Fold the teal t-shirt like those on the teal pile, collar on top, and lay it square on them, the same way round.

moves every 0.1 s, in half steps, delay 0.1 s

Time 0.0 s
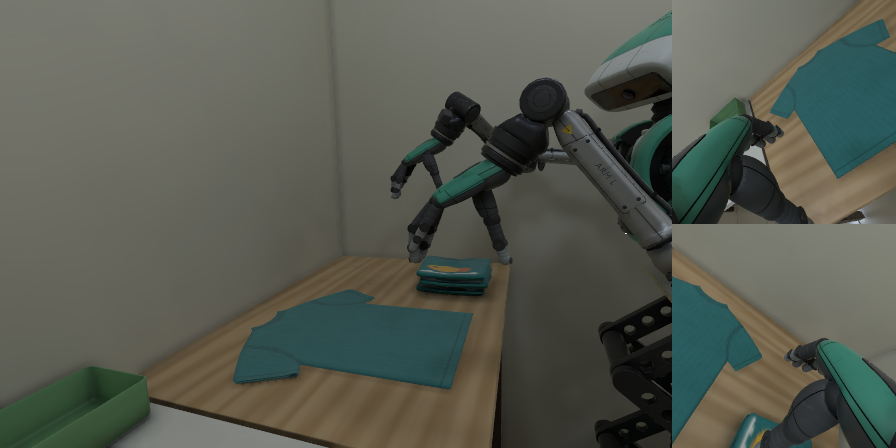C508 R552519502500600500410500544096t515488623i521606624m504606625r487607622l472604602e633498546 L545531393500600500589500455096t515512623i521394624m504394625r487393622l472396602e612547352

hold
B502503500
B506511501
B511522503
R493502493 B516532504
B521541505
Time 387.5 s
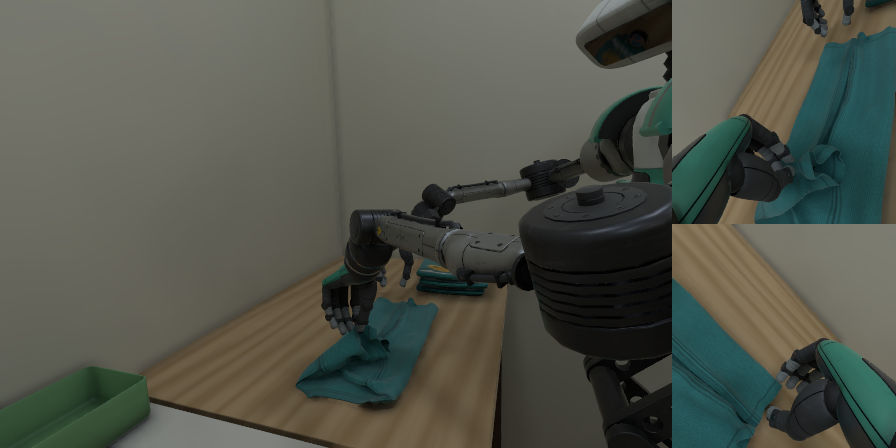C508 R533569489497600501402497518030t515524624i521569625m504569625r487570622l472572609e637516520 L509568419498600504538504408000t516455622i521441626m504447624r488449622l472447609e548516315

L513518488503508500500
L513518491503508500500
L511520492503508500500e506496488
L511518492503506500500
L510516493503506500500
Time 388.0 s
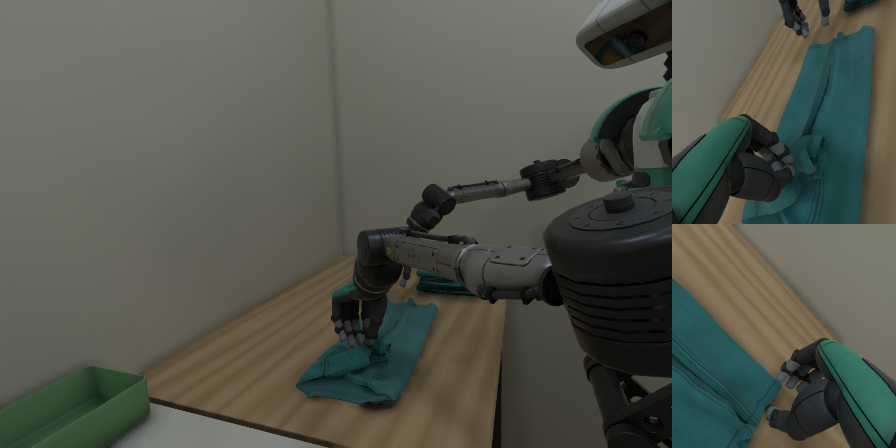C508 R533569489497600501402497518030t515524624i521569625m504569625r487570622l472572609e637516520 L513573416498600507531508405000t516455622i521441626m504447624r488449622l472447609e550516311

L510516493503506500500
L506512495503504500500
L506510495503504500500
L503506498
hold
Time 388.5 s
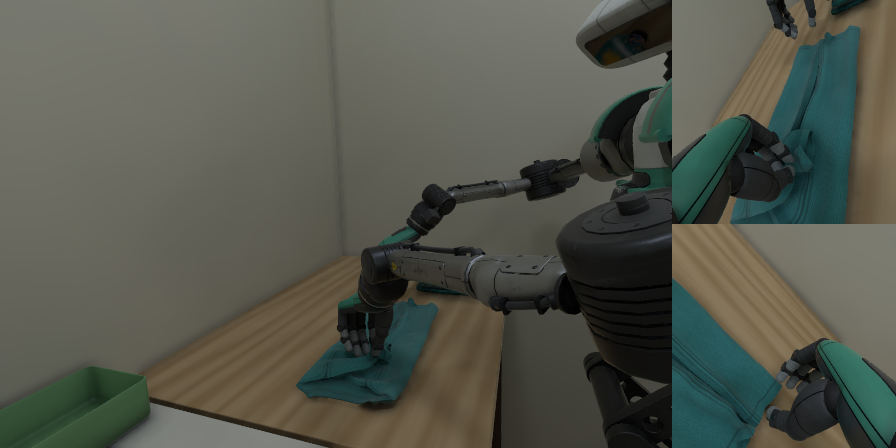C508 R533569489497600501402497518030t515524624i521569625m504569625r487570622l472572609e637516520 L515577415498599510527510404000t516455622i521441626m504447624r488449622l472447609e552517310

L500500500
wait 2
L499502498
L499504498
L500504497t500492496i500511496m500501499r500498500l500498500
L502502496t499502500i500505498m500497500r500495500l500495500
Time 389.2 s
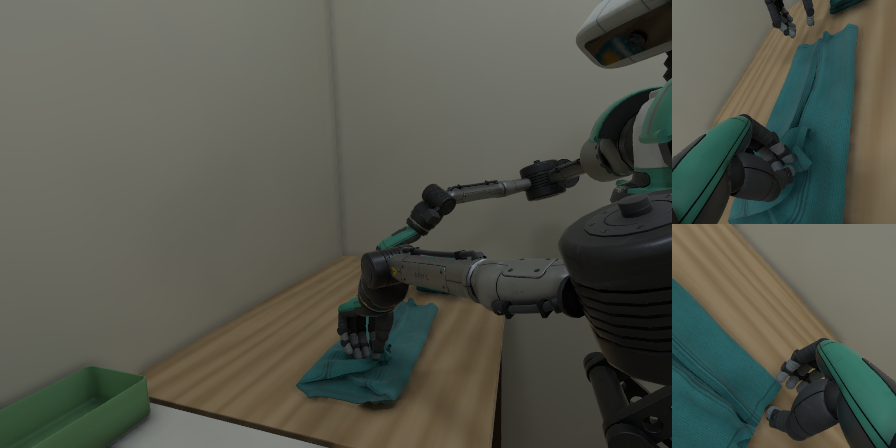C508 R533569489497600501402497518030t515524624i521569625m504569625r487570622l472572609e637516520 L514578415498599510527510404000t516455622i521441626m504447624r488449622l472447609e552517310

L503502493t499513502i500497499m500491501r500489500l500489500
L501500492t499510503i499499500m500495502r500493500l500494500
L503498490t499515502i500492500m500491501r500492500l500493500
L503496490t500506501i500497501m500497501r500497500
L503496488t500508500i500493500m500493500r500492500l500492500
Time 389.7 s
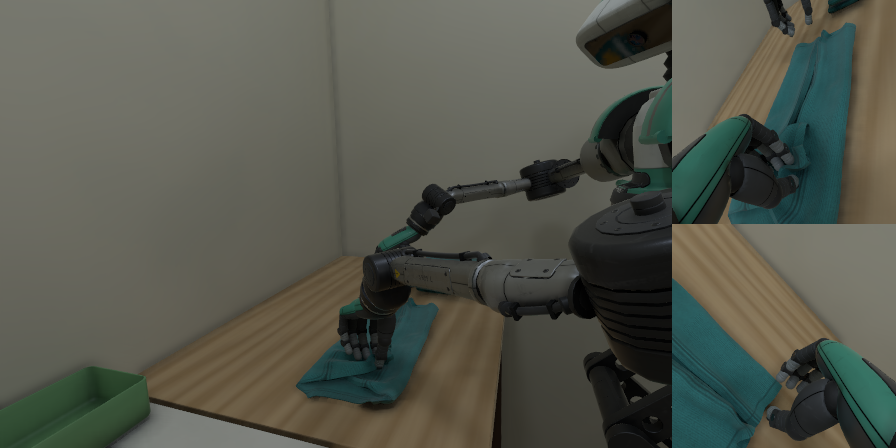C508 R533569489497600501402497518030t515524624i521569625m504569625r487570622l472572609e637516520 L515578412497599510527510404018t515470625i521437625m504437625r488438622l472436609e553516308

L504492485t500501500i500499500m500499500r500498500l500497500
L505488484t500505500i500495500m500495500r500494500l500494500
L505486484498500501500t500501500i500499500m500499500r500499500l500498500
L505482489t500503500i500496500m500496500r500496500l500496500
L504476495500502500500
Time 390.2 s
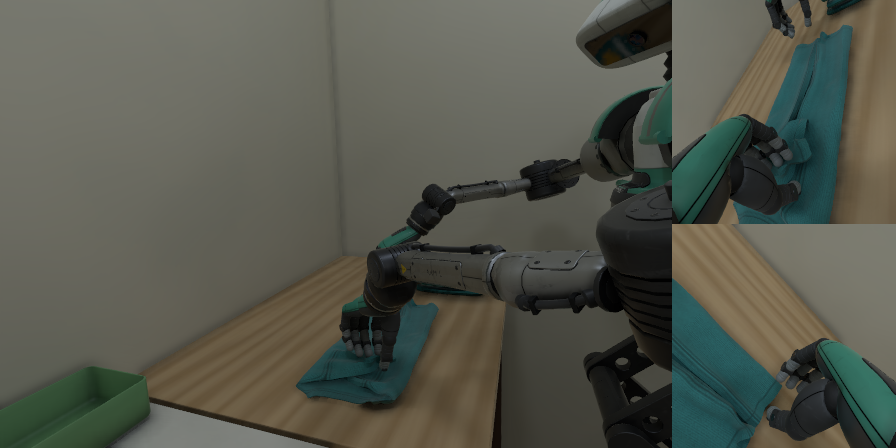C508 R533569489497600501402497518030t515524624i521569625m504569625r487570622l472572609e637516520 L516575408497599509527510404026t515474625i521433626m504432625r488432622l472430609e555514304

L506468501496508498500
L510462510493516497500
L517458520492522499500
L519462523492524499500
L515476517494516499500
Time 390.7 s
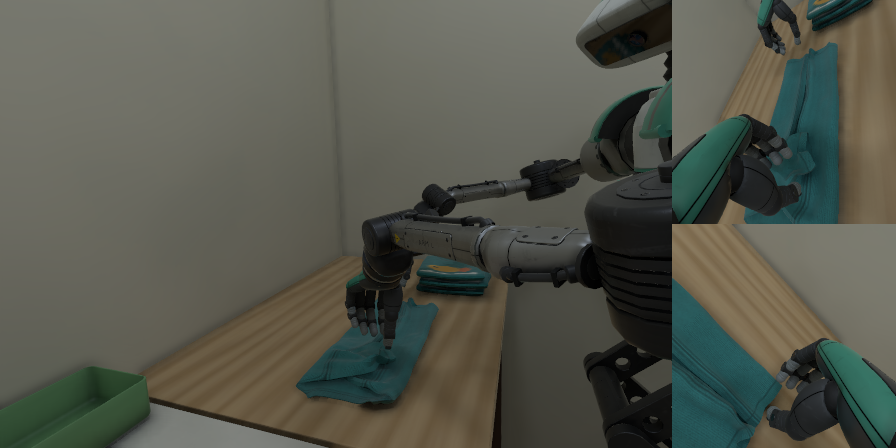C508 R533569489497600501402497518030t515524624i521569625m504569625r487570622l472572609e637516520 L520565411499600504512504401030t515475625i521431626m504430625r488430622l472428609e552512307

hold
hold
hold
B502501502
B510505506
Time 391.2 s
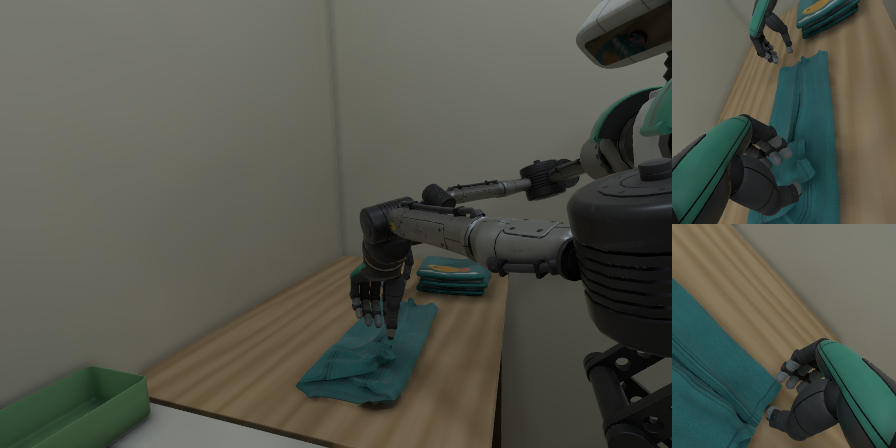C508 R533569489497600501402497518030t515524624i521569625m504569625r487570622l472572609e636516520 L520564412499600503510503401030t515475625i521431626m504430625r488430622l472428609e551512308

B519510511
B525513515
B526514517
B524513515
B517509511
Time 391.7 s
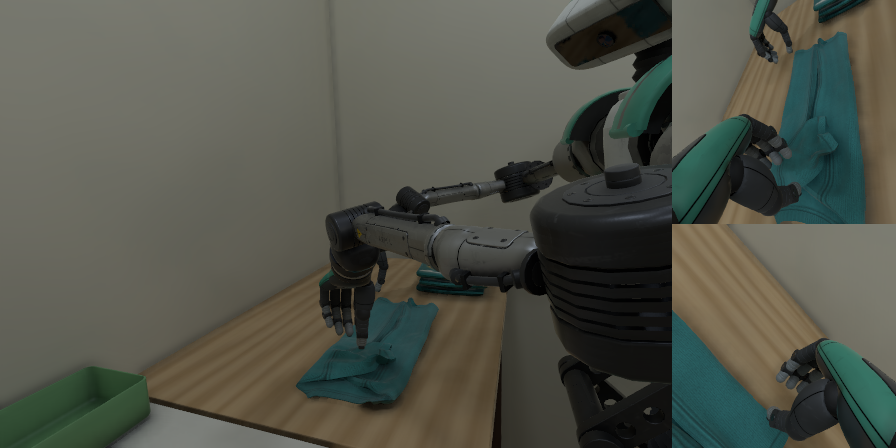C508 R513570482497600501401497513030t515524624i521569625m504569625r487570622l472572609e616516518 L505565404499600503515503401030t515475625i521431626m504430625r488430622l472428609e542512302

B508504505
hold
hold
hold
hold
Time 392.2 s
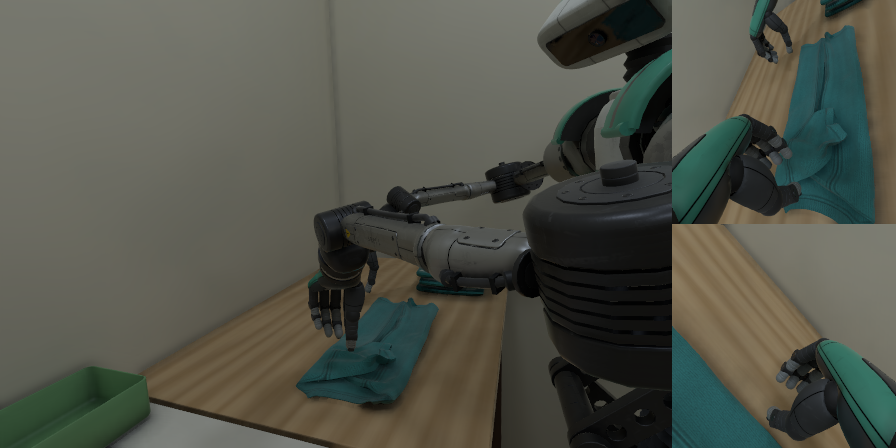C508 R512569481497600501401496512030t515524624i521569625m504569625r487570622l472572609e613516518 L504564403499600503516503401030t515475625i521431626m504430625r488430622l472428609e541512301

R500500500500494500500 L504500509500502500500
R505496504500488500500 L515496521498504501500
R507494507500484500500 L520494528497506500500
R507496507498482501500 L521494529497506500500t500501500
R507496507500482503500 L522496531497508500500
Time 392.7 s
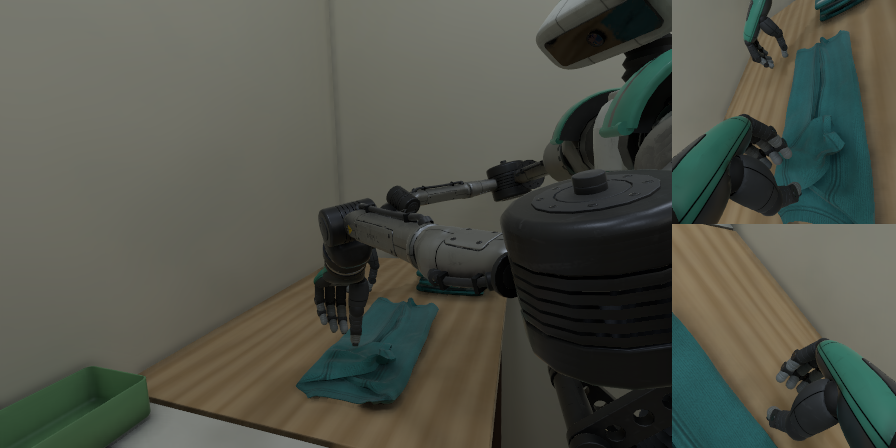C508 R512569482496600500400496501030t515524624i521569625m504569625r487570622l472572609e615515519 L507563408499600502512502401030t515475625i521431626m504430625r488430622l472428609e538513305

R507496507500482503500 L522496534497508500500
R507496507500480500500 L523496535497508500500
R507496507500478500500t500499500 L525494538498508501500l500499500
R510496507498476501500 L529494540497508500500
R511496509498476501500 L531494542497510500500
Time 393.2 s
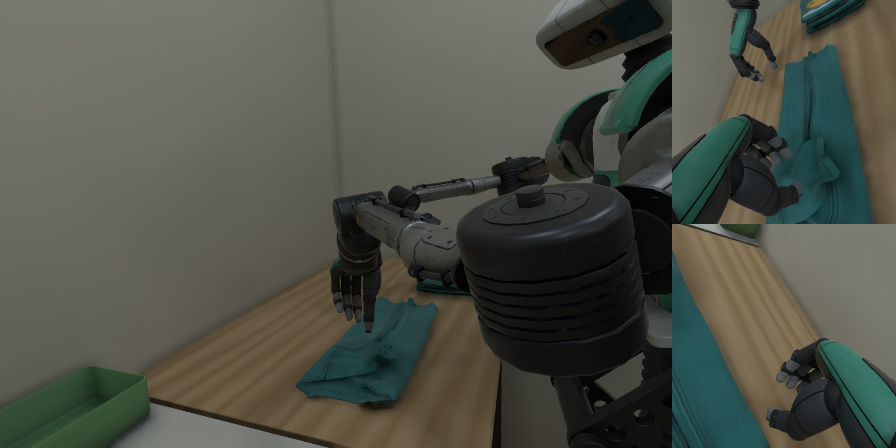C508 R515568484495600499402495481030t515524624i521569625m504569625r487570622l472572609e619513521 L513562418499600499505499400031t515476625i521431626m504430625r488430622l472428609e534516313

R509494509498474501500 L530494545497510500500
R509496509498472501500i500501500m500501500r500501500l500501500 L531494549497510500500i500499500m500499500r500499500
R511496509501472502500 L532496551497510500500e481500549
R513498511501472502500 L533496553497510500500
R514498509498470501500 L536496553497512500500
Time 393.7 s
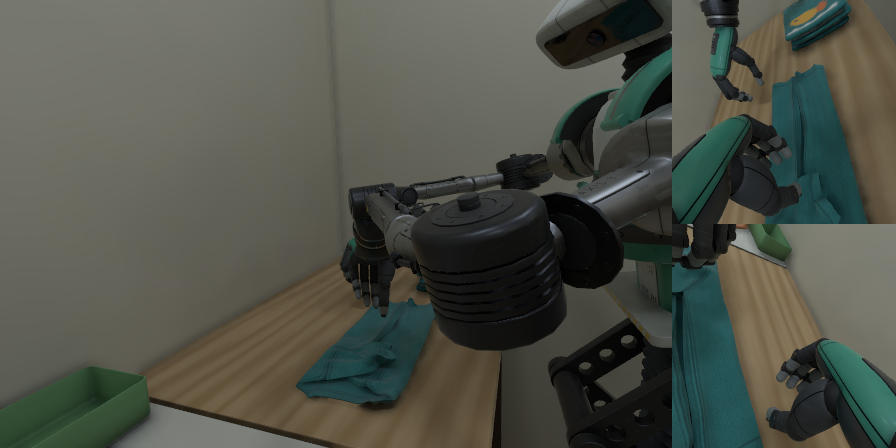C508 R517567486494600498410494457031t515524624i521570625m503570625r487571622l472573609e622511521 L522561431500600496495496400031t515476625i521430626m504429625r488429622l472427609e528517326

R514500509498470501500 L536498556497512500500t500501500
R513500511498470501500 L538498559498512501500
R514502512498468501500 L537500562498512501500i500499500l500499500
R514500512498466501500 L537500562498510501500
R514502512498466501500 L539500561498510501500t500501500m500499500r500499500
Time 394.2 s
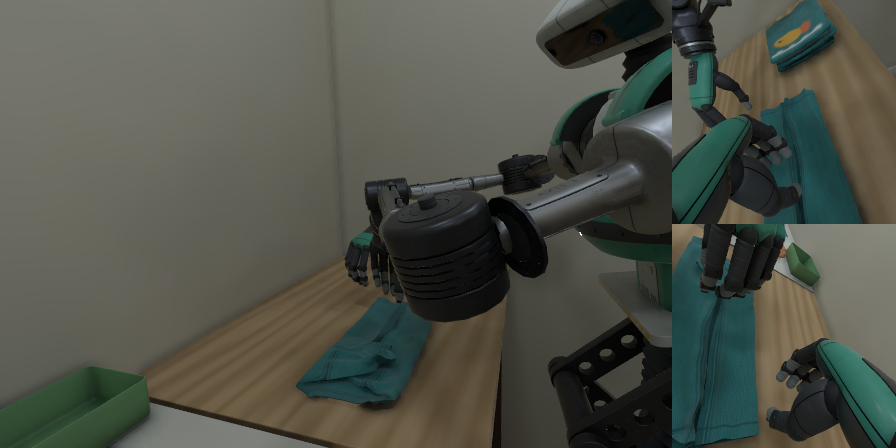C508 R521567489494600495427492432031t515524624i521570625m503570625r487571622l472573609e622512521 L532561448499600494484494402033t515477625i521429626m504429625r488429622l472427609e526518344

R514502509498468501500 L538502559498512501500e498496566
R514504509498468501500t500499500 L536504560498512501500
R513506511498466501500e483504497 L533506560498512501500
R511508509496466501500e479504495 L534508557498512501500l501499500
R510508507496466501500 L532510554500512500500
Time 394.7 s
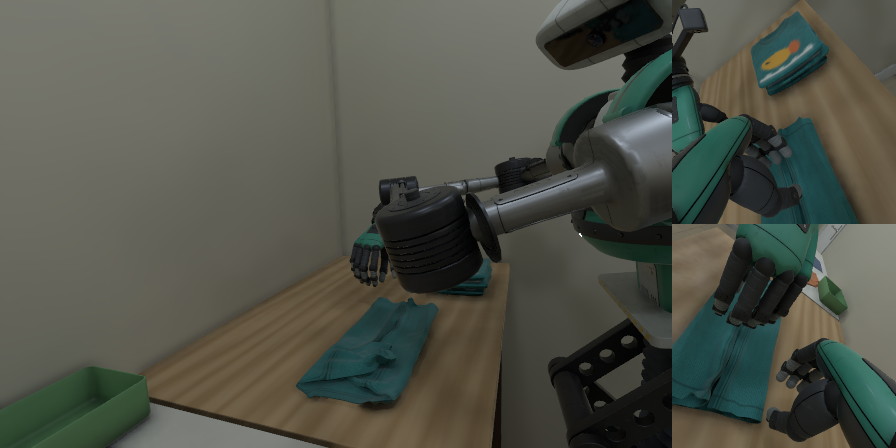C508 R525568492495599490452489413032t515523624i521570625m503570625r487571622l472573609e618514520 L542563464497600491473491404034t515477625i521429626m504429625r487428622l472427609e527518362

R509508506498470501500 L529510550500512500500t500501500i500499500
R510510503500480500500 L527516547498510501500
R508508504500490500500 L525516544498510501500
R505508504 L520518538500508500500
R505510504500498500500 L516520533500506500500e516498533
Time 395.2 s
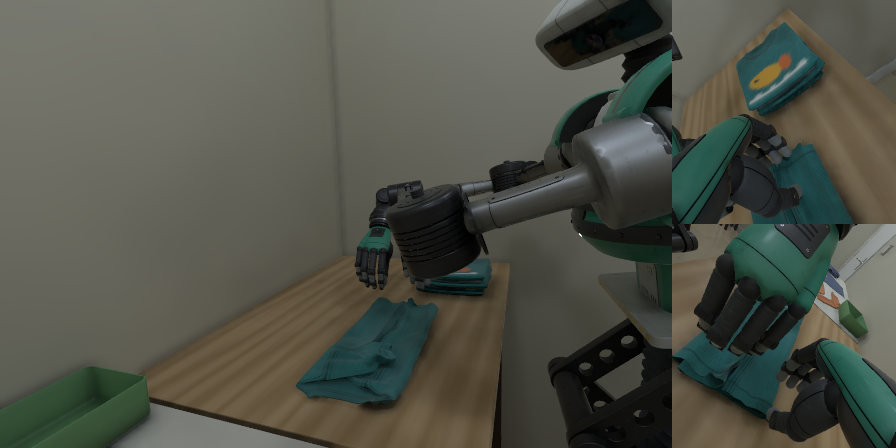C508 R527571493496599488467488407032t515523624i521570625m503570625r487571622l472573609e616516519 L549567476497599490463489408035t514478625i521428626m504428625r487428622l473426609e532519376

R504512502 L513520528e511490529
R503512500498498501500 L511520522501502502500e508486524
R502512499 L509522519501502502500e509494519
R502512499500498500500 L506520515500502500500
R502514499500498500500 L505520511500502500500
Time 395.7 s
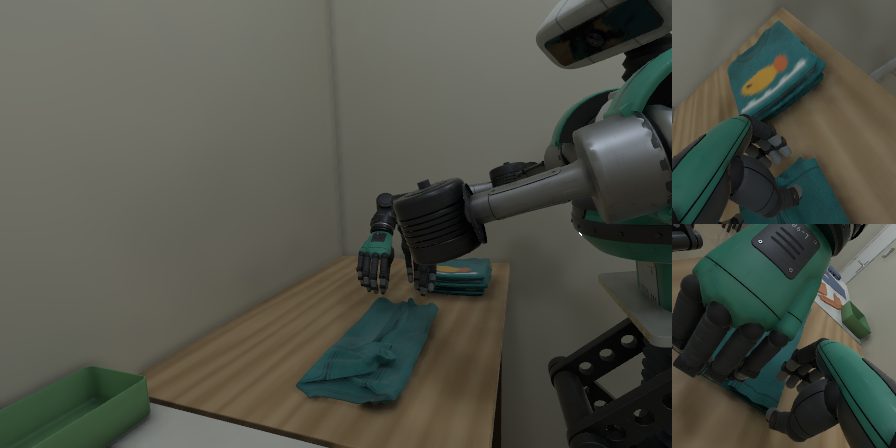C508 R527574493496599488468487406032t515523624i521570625m503570625r487571622l472573609e615517519 L551573482496599489461489409035t514478625i521428626m504428625r487428622l473426609e535518383

R500514500 L503520508
R500512500 L504518505
R500512500 L504516502
R500514500 L500514500
R500514500 L500514500
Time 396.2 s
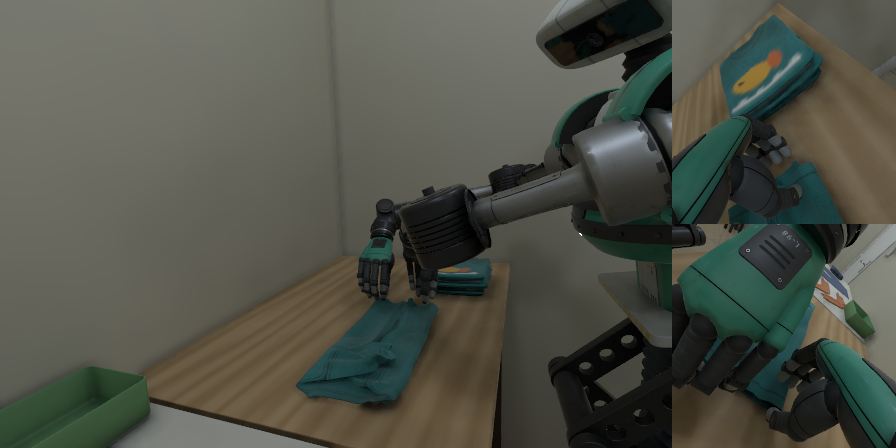C508 R527578493496599487469487406032t515523624i521570625m503570625r487571622l472573609e615518518 L552578484495599490461489409035t514478625i521428626m504428625r487428622l473426609e537520384

R500512500 L500514500
R500510500 L499512498500502500500
R502510499 L499510498
R502510499 L499508498
R500506500
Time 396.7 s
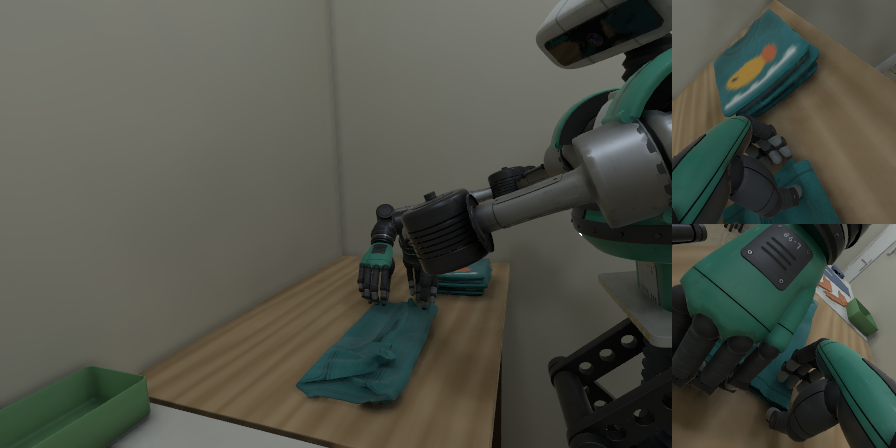C508 R527581493496599487469487406032t515523624i521570625m503570625r487571622l472573609e615520517 L552581483496599490460489409035t514478625i521428626m504428625r487428622l473426609e538521384

hold
hold
L502500499
R500502500 L502502499500498500500
R500504500499500498500 L500504500
R500506497 L500506500
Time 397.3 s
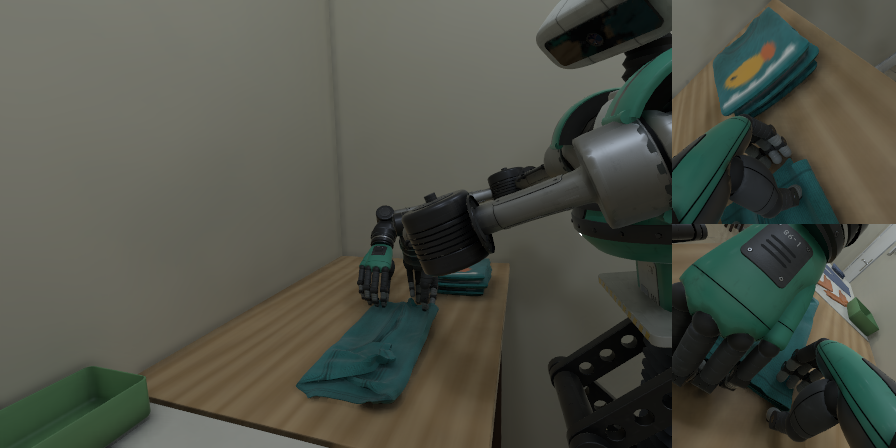C508 R527582493496599487469486406032t515523624i521570625m503570625r487571622l472573609e614520517 L552582483496599490461489409035t514478625i521428626m504428625r487428622l473426609e538522384

L500506500
Rt501500500 L499508498
hold
R500508500 L499506498498500501500i500499500
Rt501503500i500498500m501498500r500498500l501498500 Lt501497500i500502500m500502500r500502500l500502500
R500506497t501505500m501499500r500494500l501494500 L498506497t501494499r500506500l500506500
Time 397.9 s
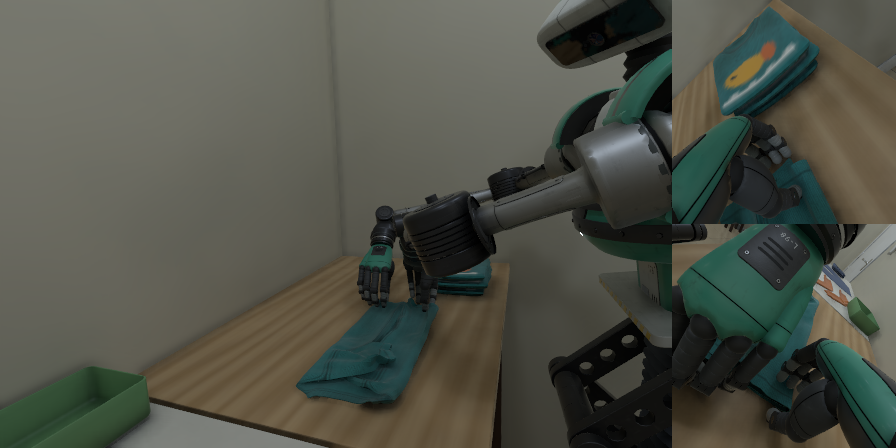C508 R527582493496599487469487406032t515523624i521570625m504570625r487571622l472572609e614520517 L552582484495599490461489409034t515478625i521429625m504429625r487428622l473426609e538522384

Rt501511498i500494499m500498499 Lt501489498i500505499m500503499
Rt502518496i500491498m500496499r500495500 L496506495t501483496i500509498m500504499r500505499l500505500
R499504496m500495499r500497500l500497500 Li500509498m500504499l500503500
Rt501513496i500492498m500495499r500497500 L499504496t501485495i500509498m500505499r500502500l500503500
R499502498t501510497i499493498m500495499r500497500l500496500 L499504496t501489497i500507499m500505499r500503500l500503500
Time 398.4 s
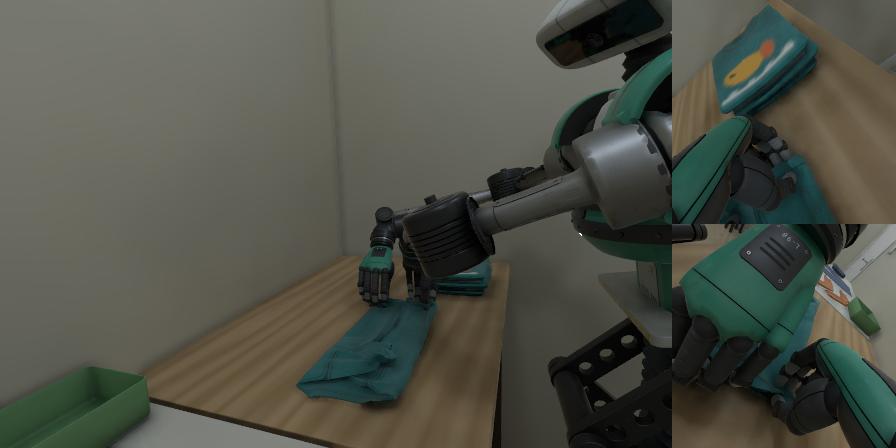C508 R527583493496599487469486406007t516540620i521560624m504564624r487564622l473566609e614520517 L551583483495599490461489409009t516460621i521438623m504434624r488435621l473433609e538522384

R499504498r500497500 L499504496l500503500
R498504497i500495499m500496500r500497500l500497500 Lt501494498i499505499m500504499r500503500l500503500
Rt500506498r500497500l500498500 L499504498t501494498i499506499m500504500r500503500l500503500
R499504496i500494499m500497500l500498500 L498506497t501493498m500504500r500503500l500503500
Rt500507498i500494499m500497500r500497500l500497500 Li500506499m500504500r500503500
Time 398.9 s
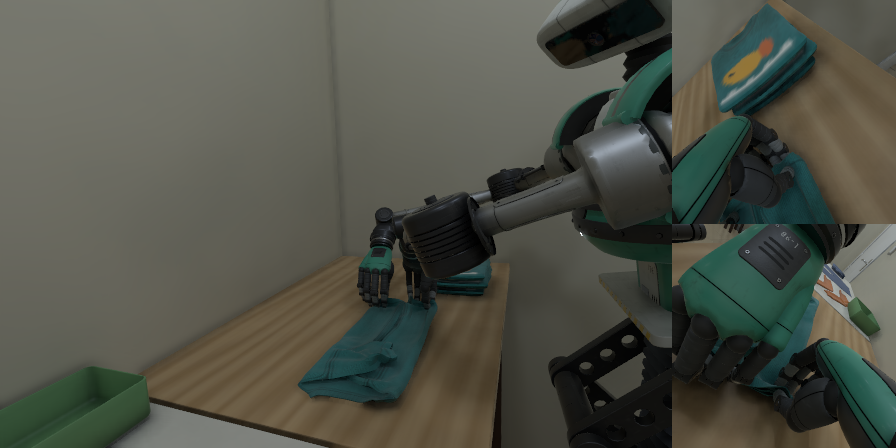C508 R527583492496599487469486406001t517543620i521558624m504560623r487559622l473561609e614521517 L551583482495599490461489409002t516457620i520441624m504439624r488439622l473438609e538522383

Rt500508498i499493499m500497500 L498506497t501492497i500507498m500504499r500503500l500502500
R499506498t500509497i500493498m500497500r500498500l500498500 L496506495t501491497i500508498m500505499r500503500l500502500
R498506497t500510496i499492497m500496499r500498500l500498500 Ll500502500
Ri500491497r500498500l500497500 Lr500502500l500502500
Rr500498500l500498500 Lt501490496i500509497m501505498r500502500l500502500
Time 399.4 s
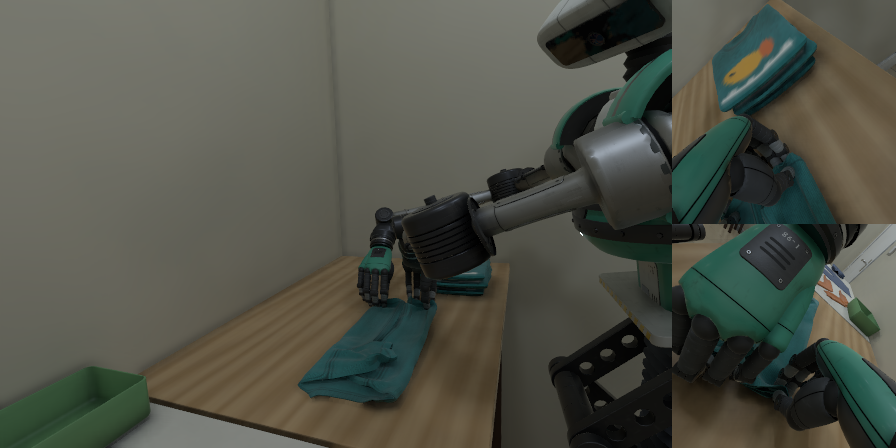C508 R527583491496599487469486406000t517543621i521557624m504557623r487556622l473558609e613521517 L551582482495599490461489409001t516457621i521441624m503440625r487443622l472441609e537522383

L499506496t501489496
Rt501511496i499491497
Rm500497500r500499500l500499500
L499506498i499510497r500501500l500501500
Ri499490497
Rt501512496m500497499r500499500l500499500 Lm500506498
R500506500 L499506498
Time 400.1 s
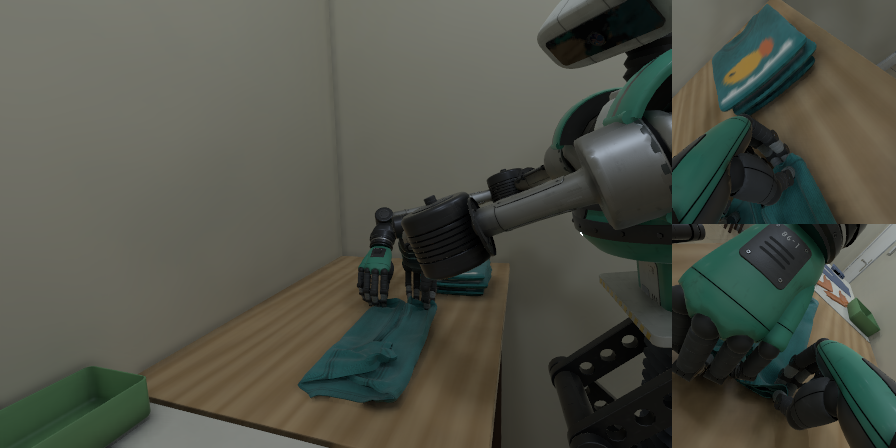C508 R527583491496599487469486406000t516543621i521557625m504556624r487554622l472556609e613521517 L551582482495599490461489409001t516457621i521441625m504440625r487445622l472443609e537522383

R499502498i500489496m500496499r500499500l500499500 L498502497t501488495r500501500
R498496497502498499500t501513495r500498500l500499500 L498498494500498500500i500510497
R498492494504498499500l500499500 L497492492l500501500
R497486492i499488496l500499500 L497486492500498500500
R497482492504498499500m501496499l500499500 L500482493500498500500i499511496m500505498r500501500
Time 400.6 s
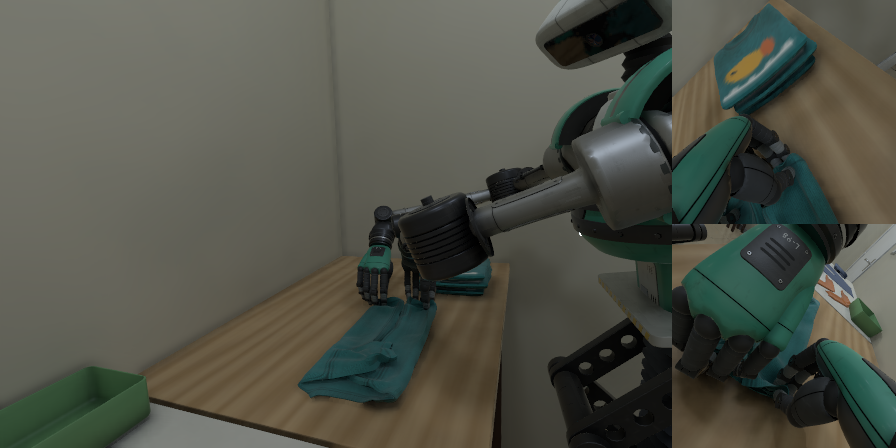C508 R526581490497599489469488406000t516545622i522557625m504555624r487552622l472554609e613520517 L550581480495599490462489408000t516456622i521442625m504443624r487446622l472444609e536522381

R497480492t502513495i498488496 L499482491500496500500t501487495m500504499
R496478488r500499500l500499500 L496480488502498499500
R494476485503500500500t502514494i499487495m500495498l500499500 L494478485r500501500l500501500
R491474481504498499500 L491476481502500499500m501503499
R490474480r500499500l500499500 L491474477504500499500i500512496r500501500
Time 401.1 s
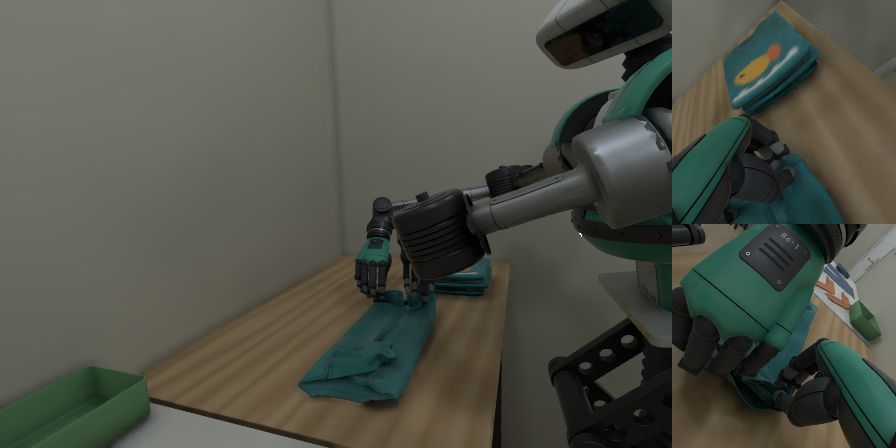C508 R525575487497600492471491405000t516544622i521557626m504555625r487551622l472553609e612518517 L549575477496600491464490407000t516456622i521441625m504445624r487447622l472445609e533520376

R488472477502500499500 L491472474m500504499
R486470473503500498500 L490470473502502499500
R486468471 L486468471502502499500t501486495r500501500l500501500
R486468468504498499500 L485468466503502498500t501486494
R484466465 L484468465i498513495
